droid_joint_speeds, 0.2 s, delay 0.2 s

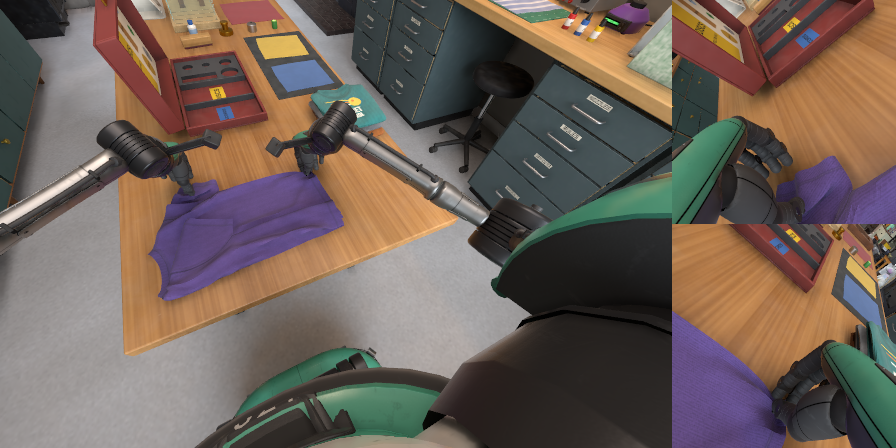R joints 36 36 -36 102 24 -73 36, 564 -188 15, 0 0 -100, 100 2 0, 0, tips 16 46 122, 21 58 126, 4 54 124, -12 50 122, -28 52 109. L joints 69 29 -75 87 30 -67 62, 615 74 29, 5 0 -100, -100 -1 -5, 34, tips 15 -23 124, 21 -72 125, 4 -72 125, -13 -72 122, -28 -74 109. Torso joints 227. Base. Head -25 50. Camera 129 -33 485, 47 -28 -84, -42 -90 6

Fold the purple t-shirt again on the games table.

[0.00, 0.00, 0.00, -0.01, 0.00, 0.00, 0.00, 1.00, 0.000, 0.000, 0.000, 0.000, 0.000, 0.000, 0.000, 0.000, 0.000, 0.000, 0.000, 0.000, 0.000, 0.000, 0.000, -0.04, -0.01, -0.01, -0.04, -0.03, 0.05, 0.01, 0.63, 0.000, 0.000, 0.000, 0.000, 0.000, 0.000, 0.000, 0.000, 0.000, 0.000, 0.000, 0.000, 0.000, 0.000, 0.000, 0.000, 0.000, 0.000, 0.00, 0.00, 0.00]
